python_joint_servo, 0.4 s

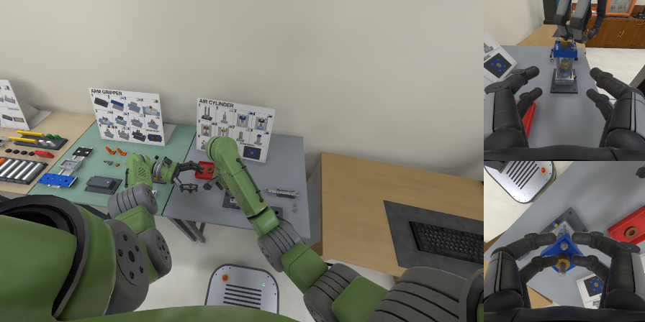R joints -43 12 33 74 105 165 95, 423 116 177, 0 -1 -100, 61 79 -1, 18, tips 18 -17 131, 18 17 131, -18 17 131, -18 -17 131. L joints 39 16 45 8 135 -165 42, 461 259 160, 0 -97 -26, -100 0 0, 72, tips 18 44 147, 18 -44 147, -18 -43 147, -18 44 146. Torso joints 811. Base. Camera 106 13 828, 58 8 -81, 14 -99 0
right.servo_j([-0.745, 0.202, 0.569, 1.289, 1.825, 2.877, 1.661])
right.gripper.move(0.018)
right.move_thumb(0.018, -0.017, 0.131)
right.move_index(0.018, 0.017, 0.131)
right.move_middle(-0.018, 0.017, 0.131)
right.move_ring(-0.018, -0.017, 0.131)
left.servo_j([0.673, 0.281, 0.787, 0.147, 2.348, -2.882, 0.727])
left.gripper.move(0.072)
left.move_thumb(0.018, 0.044, 0.147)
left.move_index(0.018, -0.044, 0.147)
left.move_middle(-0.018, -0.043, 0.147)
left.move_ring(-0.018, 0.044, 0.146)
torso.move(0.811)
base.move(0.000, 0.000, 0.000)

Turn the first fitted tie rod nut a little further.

right.servo_j([-0.749, 0.259, 0.394, 1.391, 1.912, 2.784, 1.827])
right.move_index(0.018, 0.017, 0.130)
left.servo_j([0.673, 0.280, 0.788, 0.146, 2.348, -2.882, 0.727])
left.move_middle(-0.018, -0.044, 0.147)
left.move_ring(-0.018, 0.044, 0.147)
